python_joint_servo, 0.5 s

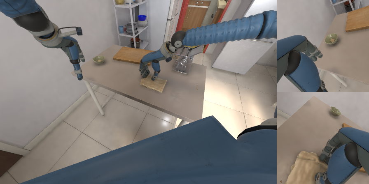R joints 116 60 52 113 -94 -36 15, 636 -293 31, -1 -2 -100, 78 62 -2, 43, tips 27 41 197, 37 111 199, 7 108 199, -22 107 194. L joints 154 -16 4 110 30 -6 -14, 697 136 167, 0 0 -100, -100 0 0, 154, tips 26 17 196, 37 -167 198, 7 -168 200, -22 -169 194. Torso joints 101. Camera 93 -28 523, 63 -21 -75, -32 -95 0
right.servo_j([2.032, 1.051, 0.902, 1.979, -1.634, -0.631, 0.264])
right.gripper.move(0.043)
right.move_thumb(0.027, 0.041, 0.197)
right.move_index(0.037, 0.111, 0.199)
right.move_middle(0.007, 0.108, 0.199)
right.move_ring(-0.022, 0.107, 0.194)
left.servo_j([2.689, -0.280, 0.076, 1.922, 0.528, -0.113, -0.241])
left.gripper.move(0.154)
left.move_thumb(0.026, 0.017, 0.196)
left.move_index(0.037, -0.167, 0.198)
left.move_middle(0.007, -0.168, 0.200)
left.move_ring(-0.022, -0.169, 0.194)
torso.move(0.101)

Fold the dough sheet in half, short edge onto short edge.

right.servo_j([2.031, 1.052, 0.900, 1.981, -1.640, -0.630, 0.268])
right.gripper.move(0.031)
right.move_thumb(0.026, 0.047, 0.197)
right.move_index(0.037, 0.106, 0.199)
right.move_middle(0.007, 0.105, 0.199)
right.move_ring(-0.022, 0.103, 0.194)
left.servo_j([2.690, -0.280, 0.076, 1.922, 0.528, -0.113, -0.240])
